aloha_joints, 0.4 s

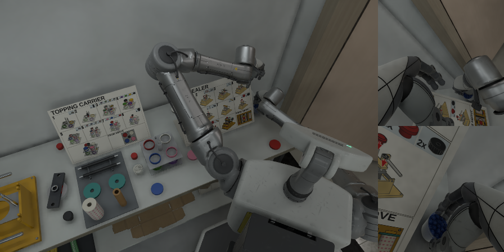R joints 63 -1 -58 59 28 -63 44, 731 177 37, 0 -1 -100, 90 43 0, 44, tips 13 19 134, 26 79 135, 7 78 135, -11 45 63. L joints 120 78 -118 127 74 -43 63, 618 232 322, 0 0 -100, -95 30 0, 65, tips 12 -10 134, 26 -92 136, 7 -92 135, -11 -43 71. Torso joints 653. Base. Camera -324 166 1203, 54 23 -81, 38 -93 -1
[2.097, 1.369, -2.051, 2.212, 1.287, -0.746, 1.100, 0.63, 0.012, -0.010, 0.134, 0.026, -0.092, 0.136, 0.007, -0.092, 0.135, -0.011, -0.043, 0.071, 1.099, -0.011, -1.018, 1.032, 0.489, -1.095, 0.776, 0.42, 0.013, 0.019, 0.134, 0.026, 0.079, 0.135, 0.007, 0.078, 0.135, -0.011, 0.045, 0.063, 0.653, 0.000, 0.000, 0.000]

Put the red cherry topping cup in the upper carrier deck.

[2.084, 1.384, -2.054, 2.163, 1.344, -0.713, 0.985, 0.63, 0.012, -0.010, 0.134, 0.026, -0.092, 0.136, 0.007, -0.091, 0.135, -0.011, -0.043, 0.071, 1.103, 0.000, -1.009, 1.064, 0.492, -1.123, 0.777, 0.28, 0.014, 0.031, 0.132, 0.025, 0.073, 0.134, 0.007, 0.071, 0.133, -0.011, 0.046, 0.060, 0.653, 0.000, 0.000, 0.000]
